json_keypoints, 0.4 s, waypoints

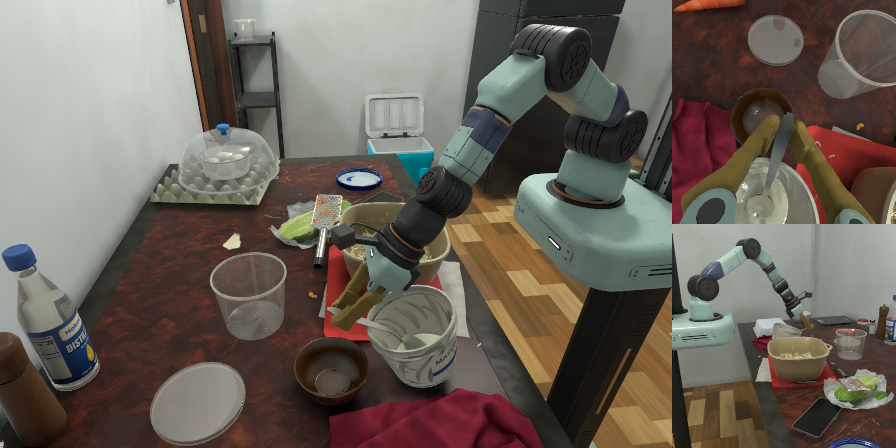R 484 138 862, 56 2 -83, -7 -100 -7, 13. Camera 534 583 1281, -8 -85 -51, -100 10 -1
{"arm": {"points": [416.3, 136.3, 961.3, 485.1, 154.9, 863.4, 482.8, 121.6, 861.1]}}

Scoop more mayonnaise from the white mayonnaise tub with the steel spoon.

{"arm": {"points": [415.0, 135.9, 959.0, 470.8, 149.8, 853.2, 469.3, 130.0, 851.7]}}
